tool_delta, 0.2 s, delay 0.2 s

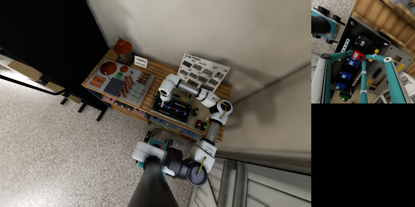R 80 873 364, 5 100 8, 39 -9 91, 30, tips 0 -41 200, 9 8 200, -8 8 201. Base. Camera 989, 0 93 37, 100 0 0

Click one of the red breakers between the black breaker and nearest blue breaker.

R501503524510500500485t500527495i488483493m511482493 B500500500
